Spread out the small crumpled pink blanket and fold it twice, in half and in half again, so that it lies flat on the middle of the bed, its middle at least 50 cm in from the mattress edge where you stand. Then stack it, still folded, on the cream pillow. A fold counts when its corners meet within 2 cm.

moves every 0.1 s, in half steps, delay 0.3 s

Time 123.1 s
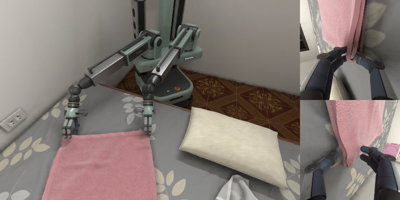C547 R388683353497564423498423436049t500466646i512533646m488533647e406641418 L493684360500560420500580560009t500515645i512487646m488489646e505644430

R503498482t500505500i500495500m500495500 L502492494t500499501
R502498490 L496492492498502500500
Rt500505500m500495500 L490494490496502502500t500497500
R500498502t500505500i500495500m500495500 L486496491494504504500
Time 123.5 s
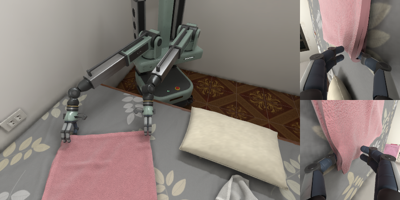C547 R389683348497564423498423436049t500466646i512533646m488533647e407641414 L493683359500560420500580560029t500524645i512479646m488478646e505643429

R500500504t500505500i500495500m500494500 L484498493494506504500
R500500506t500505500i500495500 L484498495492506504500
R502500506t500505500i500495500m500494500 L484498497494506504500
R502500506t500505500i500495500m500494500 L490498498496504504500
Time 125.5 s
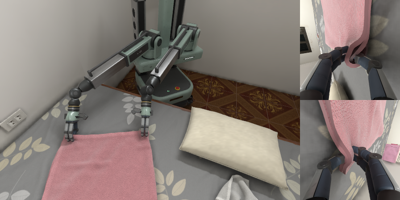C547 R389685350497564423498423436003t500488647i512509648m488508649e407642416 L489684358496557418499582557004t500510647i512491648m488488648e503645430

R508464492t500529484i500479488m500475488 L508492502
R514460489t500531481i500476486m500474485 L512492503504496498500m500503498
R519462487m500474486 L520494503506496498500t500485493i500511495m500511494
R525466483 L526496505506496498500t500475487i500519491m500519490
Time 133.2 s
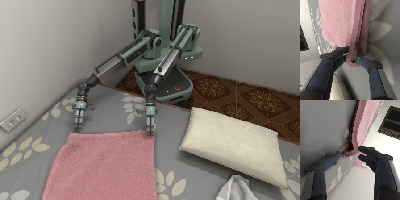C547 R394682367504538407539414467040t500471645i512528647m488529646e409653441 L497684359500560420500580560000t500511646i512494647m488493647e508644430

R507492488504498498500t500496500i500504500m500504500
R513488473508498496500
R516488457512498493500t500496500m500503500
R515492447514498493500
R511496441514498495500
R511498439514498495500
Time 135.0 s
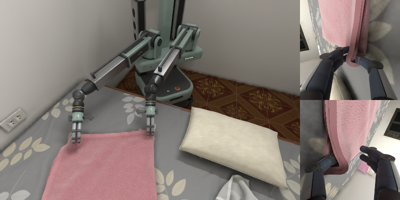C547 R401679344509547412535416458048t500467645i512532647m488532646e411646417 L497684359500560420500580560000t500511646i512494647m488493647e508644430

R488466495480500505500
R486470497480500505500
R486478501484502505500
R488484501488502503500
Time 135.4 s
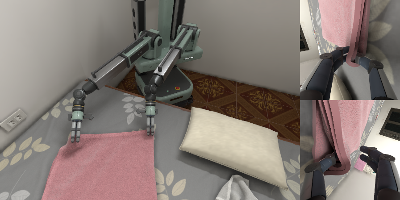C547 R400674342508540408538414466048t500467645i512532647m488532646e411646418 L497684359500560420500580560000t500511646i512494647m488493647e508644430

hold
hold
hold
hold
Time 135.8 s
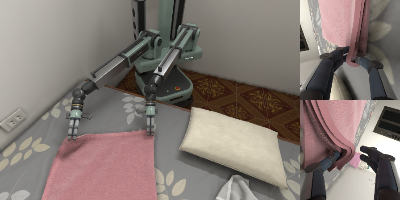C547 R398671342506532405539412473048t500467645i512532647m488532646e410647419 L497684359500560420500580560000t500511646i512494647m488493647e508644430

hold
R498504498
R496508494498502500500
R492512490
R487512487496502500500
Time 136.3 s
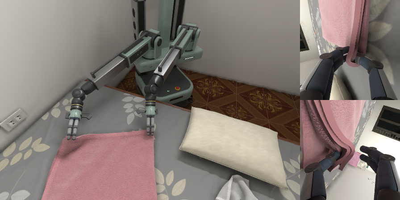C547 R398670342506531405539412474048t500467645i512532647m488532646e410647419 L497684359500560420500580560000t500511646i512494647m488493647e508644430

R483510487496502500500
R481506487496504500500
R478502491
R478500495498504500500
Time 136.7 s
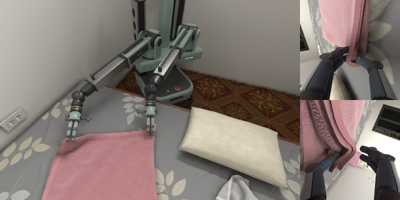C547 R396673340505529404539411475048t500467645i512532647m488532646e408650417 L497684359500560420500580560000t500511646i512494647m488493647e508644430

R482500499
hold
hold
hold
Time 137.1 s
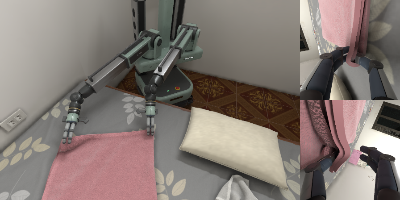C547 R392674339503528404538411476048t500467645i512532647m488532646e406652416 L497684359500560420500580560000t500511646i512494647m488493647e508644430

R504494502494498510500
R506490502489496521500
R508488502485494527500
R508486502483494529500
R506486502483494531500
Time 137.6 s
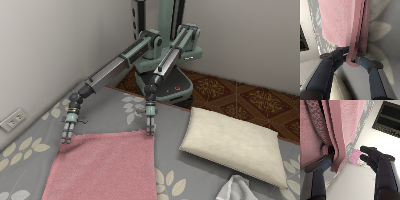C547 R391674339503526404541412477048t500467645i512532647m488532646e406653417 L497684359500560420500580560000t500511646i512494647m488493647e508644430

R506486502483494529500
R504490500489496521500
hold
hold
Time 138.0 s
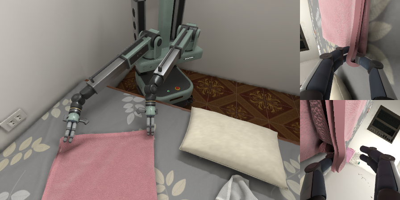C547 R393672339503517402556418487048t500467645i512532647m488532646e407656418 L497684359500560420500580560000t500511646i512494647m488493647e508644430

hold
hold
R503498514504496500500
R505500528510492500500
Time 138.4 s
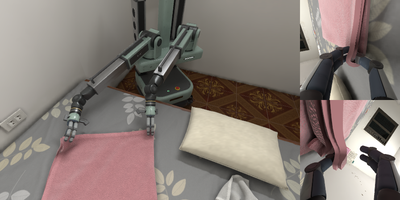C547 R393671339503514401562422491048t500467645i512532647m488532646e407656418 L497684359500560420500580560000t500511646i512494647m488493647e508644430

R506502538514488499500
R506508540516488499500
R504516540516488501500
R504520536514490501500
R503514526510492500500
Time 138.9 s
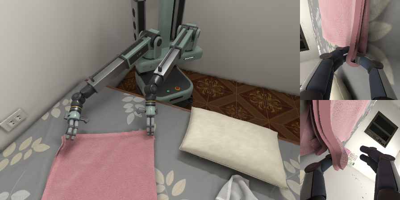C547 R394671342507518402562422490048t500467645i512532647m488532646e406655421 L497684359500560420500580560000t500511646i512494647m488493647e508644430

hold
hold
hold
R502498500
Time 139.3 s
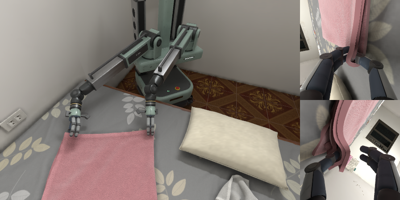C547 R394675349513527404562423487048t500467645i512532647m488532646e403653425 L497684359500560420500580560000t500511646i512494647m488493647e508644430

hold
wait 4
R504498496498514500500
R506498494496528500500
R506498494496540500500
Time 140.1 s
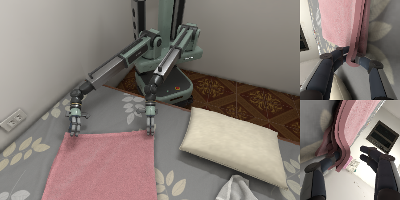C547 R394675349513527405562423487048t500467645i512532647m488532646e403653425 L497684359500560420500580560000t500511646i512494647m488493647e508644430

R504496496496542500500
R504498498496530500500
R504498500
hold
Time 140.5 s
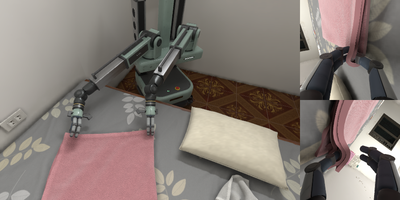C547 R395675348498525403560423478048t500467645i512532647m488532646e413654426 L497684359500560420500580560000t500511646i512494647m488493647e508644430

hold
hold
hold
hold
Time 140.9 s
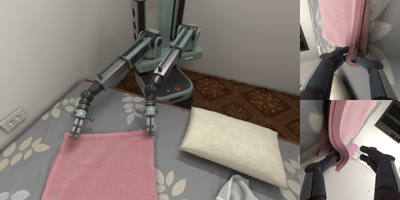C547 R395675348488524404557422474048t500467645i512532647m488532646e417655426 L497684359500560420500580560000t500511646i512494647m488493647e508644430

R498496498500502494500t500505500i500495500m500495500
R496494498500504490500
R494494496497504484500t500505500i500495500
R494496496497504484500t500505500i500495500m500496500
R494498496497504482500t500505500i500495500m500496500
R494498498497504482500t500505500i500495500m500496500
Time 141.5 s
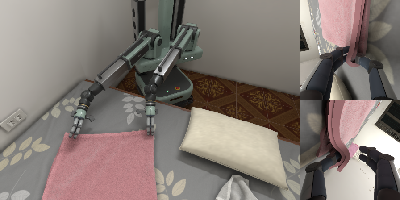C547 R394675348488524404555421473042t500470645i512529647m488529646e417655426 L497684359500560420500580560000t500511646i512494647m488493647e508644430

R496498498497506482500t500505500i500495500m500496500
R496498498499506482500t500505500i500495500m500496500
R496498496499504482500t500505500i500495500m500496500
R496498496497504484500t500505500i500495500m500496500
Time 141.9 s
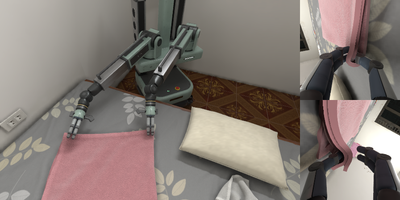C547 R393675347488524404544414474030t500476645i512523647m488524646e415655425 L497684359500560420500580560000t500511646i512494647m488493647e508644430

R496498496497504484500t500505500i500495500m500496500
R496500498497504484500t500505500i500495500m500496500
R496500498497504482500t500505500i500495500m500496500
R496500498499504482500t500505500i500495500m500496500
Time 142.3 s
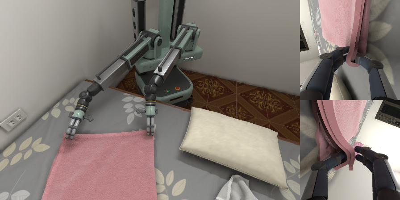C547 R392675346488524404536410473021t500481645i512518647m488520646e415655424 L497684359500560420500580560000t500511646i512494647m488493647e508644430

R498498498499504488500t500505500i500495500m500496500
R500494498t500505500i500495500m500496500
R504488492t500505500i500494500m500501500
R507478486498500500500t500506500i500494500
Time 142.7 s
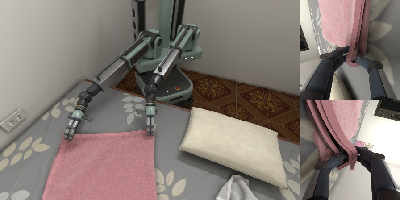C547 R391676346488524404524407474009t500487646i512512647m488515646e414655424 L497684359500560420500580560000t500511646i512494647m488493647e508644430

R515464473494502500500t500506499i500493499
R522456465494504500500t500503499i500492499
R540462460494506496500t500508497i500492497m500496499
R552476461496506490500t500518491i500484493m500487496
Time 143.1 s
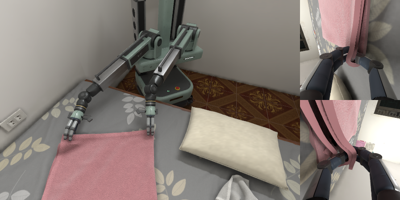C547 R392674344488524404523406474005t500490647i512509648m488515646e415653422 L497684359500560420500580560000t500511646i512494647m488493647e508644430

R563500469497508482500t500528483i500477487m500480491
R561520481499510476500t500531481i500474486m500479491
R554542493503510470500
R544554502504512466500t500529482m500483492
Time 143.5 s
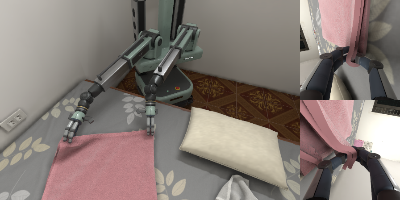C547 R398669338485521403519405476001t500492646i512508648m488512646e423651417 L497684359500560420500580560000t500511646i512494647m488493647e508644430

R530552505505510470500
R522540505503508478500
R512522503
hold
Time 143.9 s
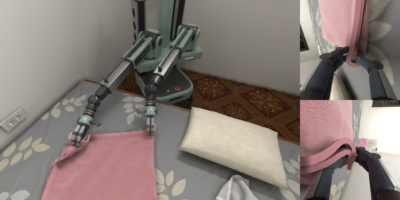C547 R407676336483525405500403475000t500493646i512508648m488510645e430655416 L497684359500560420500580560000t500511646i512494647m488493647e508644430

R504502502502500498500
hold
hold
hold
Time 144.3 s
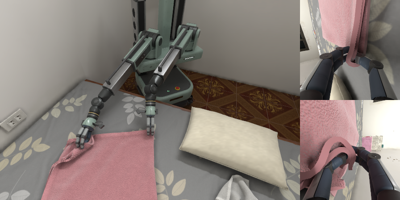C547 R409680337483527405492404474000t500493646i512508648m488510645e432657416 L497684359500560420500580560000t500511646i512494647m488493647e508644430

hold
hold
R502492498500502498500t500524484i500479488m500486493
R502488496500502494500t500507494i500495495m500499498
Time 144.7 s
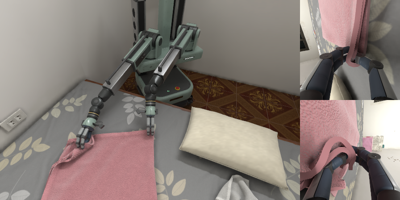C547 R409680337483528406492404473000t500493646i512508648m488510645e432657416 L497684359500560420500580560000t500511646i512494647m488493647e508644430

R502486496502502492500t500485499i500514498m500514501
R500488496502502490500t500477500i500520499m500518502
R498488496504504490500t500475501i500522500m500520502
R498492498504504490500t500478500i500514500m500511501
R498494498504504490500t500484499i500505500m500504500
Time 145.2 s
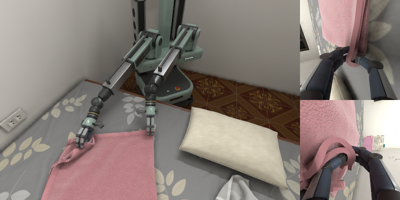C547 R409679336483529406488405472009t500488644i512513646m488516645e432655415 L497684359500560420500580560000t500511646i512494647m488493647e508644430

R500494500504504490500
R500494500504504490500t500491500
R500494500502502492500t500493501
R500494498502502494500
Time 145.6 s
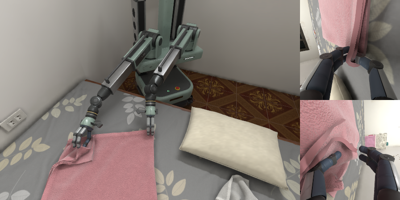C547 R408678336483532407482406471045t500468644i512530646m488530646e431652414 L497684359500560420500580560000t500511646i512494647m488493647e508644430

R500494498t500496501
R500494498t500498501
R500494498t500499501
Rt500500501
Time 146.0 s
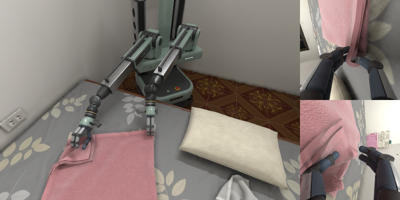C547 R408677335483534407477407470048t500464645i512529646m488530646e430651413 L497684359500560420500580560000t500511646i512494647m488493647e508644430

Rt500501501
Rt500502501
Rt500503501
hold
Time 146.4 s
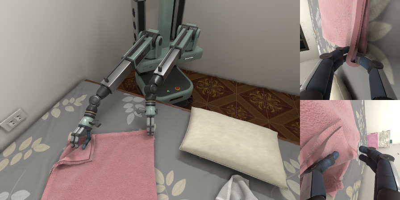C547 R408676335483535408477408470047t500465645i512529646m488530646e430650413 L497684359500560420500580560000t500511646i512494647m488493647e508644430

Rt500503500
hold
hold
R500496500
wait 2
R494484504502498502500t500501499
R488470509506498502500
R477450515514496501500
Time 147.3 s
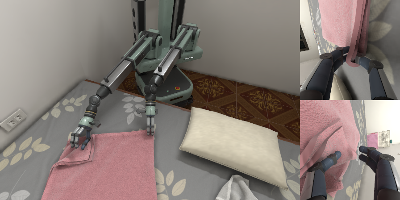C547 R408676335483534408477408470043t500470646i512529646m488530646e430650413 L497684359500560420500580560000t500511646i512494647m488493647e508644430

R467440518520494503500t500499500
R447452523526492503500
R431472523528490505500
R417492524530488505500
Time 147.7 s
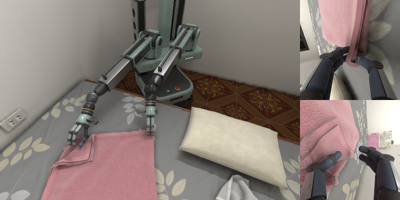C547 R404670337485540410479410463042t500471645i512529646m488530646e427642413 L497684359500560420500580560000t500511646i512494647m488493647e508644430

R411504522530486507500
R411510522526490509500
R415510520523494511500
R435508517515498511500
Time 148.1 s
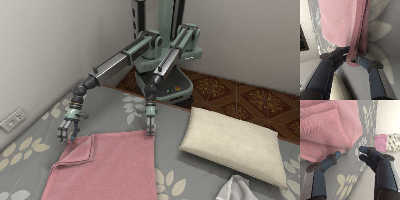C547 R391668341490555417484417447042t500470645i512529646m488530646e413633412 L497684359500560420500580560000t500511646i512494647m488493647e508644430

R454506510506500510500
R476502507
R490500502500502504500
hold
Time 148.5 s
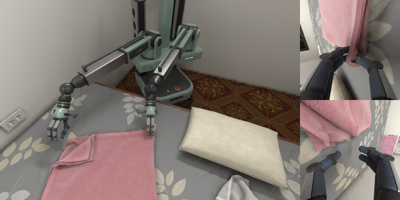C547 R379670344488562423491422438042t500470645i512529646m488530646e402631411 L497684359500560420500580560000t500511646i512494647m488493647e508644430

hold
hold
hold
hold
